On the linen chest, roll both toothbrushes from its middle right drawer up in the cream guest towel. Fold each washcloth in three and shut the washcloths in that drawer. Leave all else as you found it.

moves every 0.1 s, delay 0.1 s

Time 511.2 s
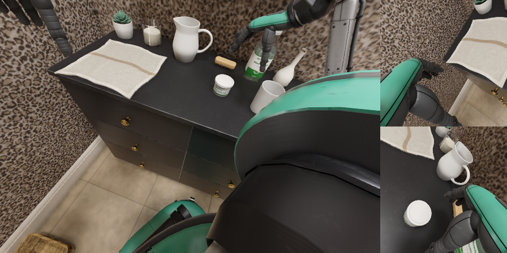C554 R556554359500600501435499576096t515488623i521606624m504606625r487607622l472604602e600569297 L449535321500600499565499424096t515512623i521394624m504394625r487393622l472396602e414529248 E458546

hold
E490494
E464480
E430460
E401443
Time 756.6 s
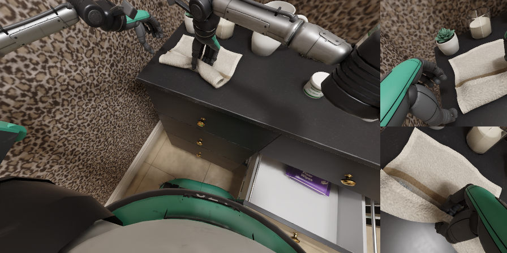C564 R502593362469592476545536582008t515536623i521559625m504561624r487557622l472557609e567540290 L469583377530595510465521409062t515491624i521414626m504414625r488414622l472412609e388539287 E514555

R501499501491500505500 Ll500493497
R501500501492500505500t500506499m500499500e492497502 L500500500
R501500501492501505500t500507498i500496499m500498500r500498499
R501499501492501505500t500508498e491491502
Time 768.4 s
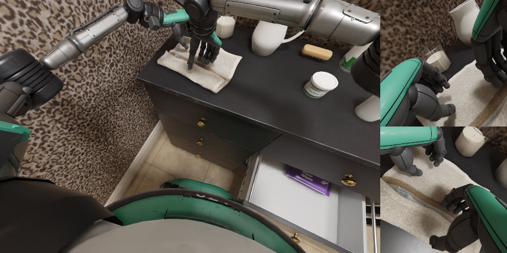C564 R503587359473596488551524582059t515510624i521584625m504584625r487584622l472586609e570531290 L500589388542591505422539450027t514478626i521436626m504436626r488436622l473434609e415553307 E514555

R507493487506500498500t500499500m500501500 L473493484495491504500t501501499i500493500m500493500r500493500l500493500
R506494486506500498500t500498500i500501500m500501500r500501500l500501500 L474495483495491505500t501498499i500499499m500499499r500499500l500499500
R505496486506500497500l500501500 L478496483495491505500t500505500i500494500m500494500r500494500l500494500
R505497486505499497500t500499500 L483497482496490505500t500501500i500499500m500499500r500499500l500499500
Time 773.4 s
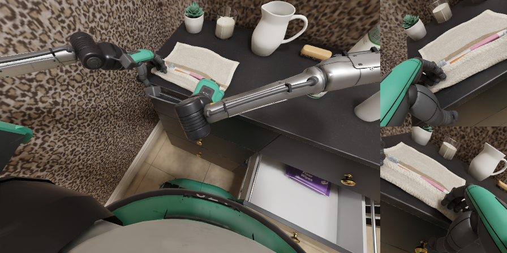C564 R505596324494594533543472586066t515507624i521587625m504588625r488588622l473589609e578531288 L469598349525597502450515415065t515493625i521413626m504412625r488412621l472411609e381535276 E514555

R498504495507499496500e488499504 L495506490508499496500t500502500m500501501r499499500
R499504496506499496500m500499500r500500499 L496506491509499496500
R499504496506499496500t500499500i500501500l500502499 L496507492509499495500l500498499
R499504496506499496500m500499499 L496507492508500495500m500502500
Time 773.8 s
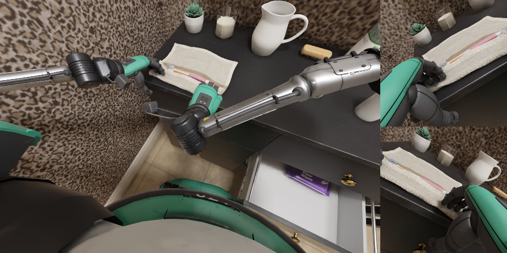C564 R505598322499591542540461583067t515506624i521588625m504589626r488590621l473589609e574531290 L468599346531594515452529417068t515494625i521412626m504411626r487411621l472411609e379532270 E514555

R499504496507499496500 L496506492508500496500i500499500
R499503497506499496500 L497506492508500496500r500499500
R499503497506499496500m499498500 L497506493508499496500t500501500m500502500
R499503497507499496500t500499500r499500500l499504499 L497506493508499495500m500503499
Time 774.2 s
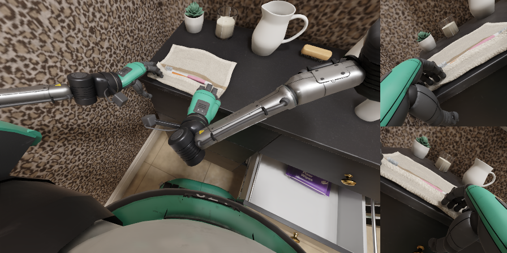C564 R504599321503586551536452580068t515505624i521588625m504589625r488590621l473587610e569532291 L466601343536589527454542422069t515495625i521411626m504410626r487410621l473413610e377530266 E514555

R498504496507499497500r500500501 L497506493508499495500i500499500m500502499l499496499
R498504496507499497500m500499500e492511500 L498506492508500495500t501497500i500501500r500505500l499500500
R498503497507499496500e494514499 L498506492509500495500t501501500i500499500m500501500r500501500l499497499
R498504497507499496500i500501501e486505501 L498506493509500495500t501497500i500502500m500502500r500505500l500502500
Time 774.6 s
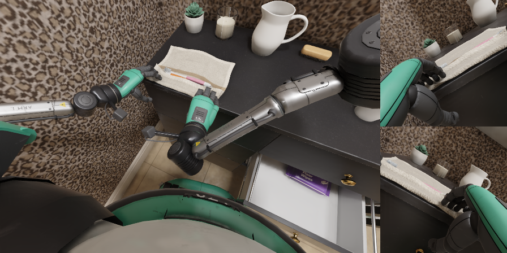C564 R504600320507580559532442575069t515505624i521588625m504589625r488590622l472591609e565535291 L465603341541583538458555428070t515494625i521410626m504409625r487411621l472412609e377531265 E514555

R499504497507499497500e475489503 L498506493509500495500t500502500i499500500r500499500l500497499
R499503498507499497500e467479503 L498505494508499495500l500498500
R499501499506500497500e464477501 L498504494507499495500i500501500l501499500
R499501499505500497500r500500499e469483499 L499504495505500496500l500499500
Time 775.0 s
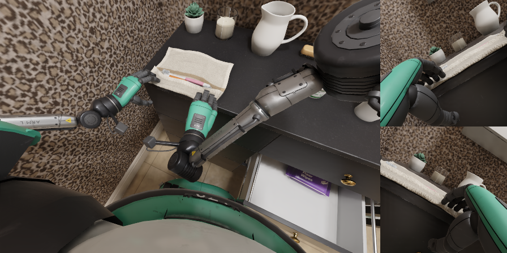C564 R503602319509573567528433569070t515505624i521590626m504590625r488590622l472591609e556533292 L464604339546574549463566435071t515495625i521409626m504409625r487409621l472409609e377532265 E514555

R500500499503500498500e479489498 L500503496504501497500m500503501r500500501
Rm501499500e488494498 L500502497
L500501498501500499500m500504501r500501501
R500500500500501500500m500501500 Li500502500m500504500r500502500
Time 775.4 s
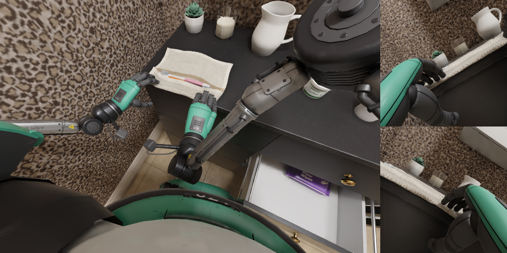C564 R503602319511570570526430566070t515505624i521590626m504589625r488590621l472591609e547527292 L464605338548570553465571439072t515496625i521410625m504408626r487408622l472409609e378533266 E514555

Lm500505500
Ri500502499m499500500r500499501 Lt500501500m500503500r500500499l500499500
R500497500t500502500m500499500r500497501l500498501 L501498499t500500499m500501499r500504500l500502500
R500493500t501507500i500499500m500498500r500495500l500496501 L501494500t500495500i500503500m500502499r500506500l500504501
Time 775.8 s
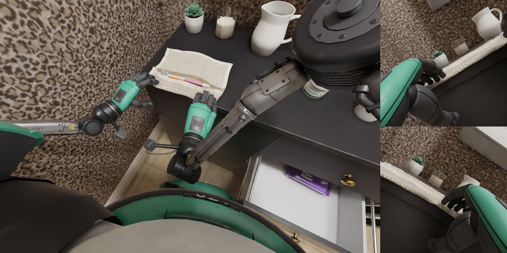C564 R503602319512570570527430566070t515505624i521590625m504589625r488590622l472591609e546527292 L464605338548569553465571439072t515496625i521410625m504409626r487409621l472409609e378533266 E514555

R502492503t500501500i500497500r500499500l500499500 L502492503t500499500i500502500r500503500l500501500
R503493506t500503500i500496500r500496500l500496500 L504492506t500495500i500503500r500504500l500502500
R504496508t500498500m500499500r500501500l500501500e509498501 L505495508t500491500i500505500m500503500r500504500l500503500
R505500509t500499500m500499500e511503501 L505499509t500499500i500501500m500501500r500502500l500501500
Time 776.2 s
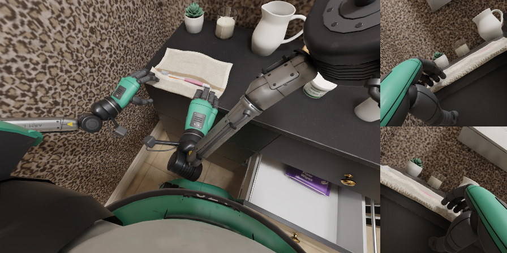C564 R504599320512570570527430566064t515508624i521588625m504588625r488586622l472587609e548525292 L465602340549570553465571439065t515492624i521413625m504411625r487414622l472413609e377533266 E514555

R504505506e509508501 L503504507t500503500m500502500r500498500l501500500
R501508503e507511501 L502507503
R499507499e503513500 L500507499
R499504497i500499500r500499500l500501500e504510500 L499504497t500500499i500501500l499498500
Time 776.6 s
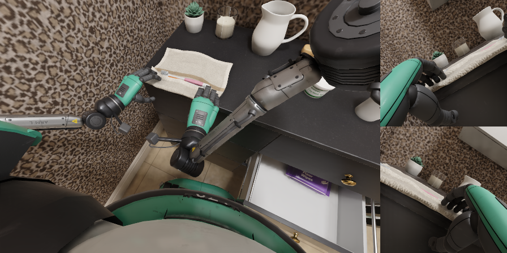C564 R505601323512570570527430566065t515507624i521587625m504587625r488587622l472589609e552528292 L466604342549570553465571439065t515492624i521414625m504413625r487413622l473413609e378534268 E514555

R498501496501499499500t500503500i500498500m500499500r500495500l500496500e496502500 L498502495t500497500i500502500r500505500l499502500
R497500495t500508500i500495500m500498500r500494500l500494500e484493499 L497501494501500500500t500492500i500505500m500503500r500506500l499504500
R497499495502500499500t500501500i500499500m500499500r500496500l500498500e477487498 L497501494501500499500t500498500i500501500m500501500r500504500l500502500
R498498496502500499500t500506500i500495500m500497500r500495500l500497499e479487497 L497501494501500499500t500494500i500503500m500502500r500504500l500501500
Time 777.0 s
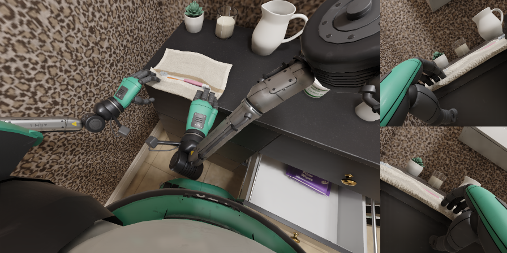C564 R504601321512569571526429565058t515512624i521584625m504586625r488583622l473583611e549529292 L465604340549569554465572440059t515488624i521415625m504413625r487415622l472416609e378534268 E514555

R499498498502500499500t500501500i500497500r500498500l500502499e484492497 L499500497501500499500t500499500i500503500m500503500r500503500l500501500
R500498500502500500500t500502500i500496500m500495500r500498500l500498499e490495498 L500499499502500499500i500505500m500505500r500505500l500502500
R501498502502501500500t500503500i500495500m500495500r500496500l500497500e494497499 L501499501t500497500i500505500m500505500r500505500l500504500
R501497502502501499500t500504500m500495500l500495500e496497499 L502498502501500499500i500505500m500505500r500505500l500504500
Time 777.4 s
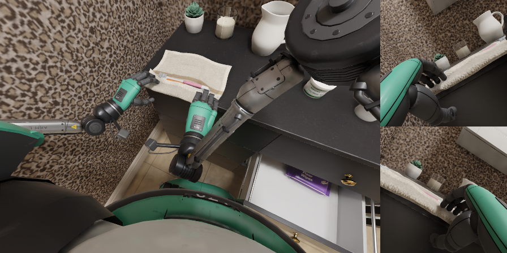C564 R504601320512567573525426563053t515514625i521581625m504582625r488581622l473583609e543525291 L465604339550566556466574442055t515486624i521417625m504415625r487417622l472417609e378534268 E514555

R501496502502500499500t500504500i500495500m500495500r500495500l500495500e496496499 L502497502501500499500t500496500i500505500m500510500r500505500l500505500
R501497502t500504500i500495500m500495500r500495500l500496500e497496499 L501498502502500499500t500497500i500505500m500505500r500505500l500504500
R501498503501500499500t500504500i500495500m500495500r500495500l500496500e496497499 L501498502502500499500t500497500i500505500m500505500r500505500l500505500
R501496503502500499500t500504500i500495500m500495500r500495500l500495500e494496498 L501497502t500496500i500506500m500506500r500505500l500505500
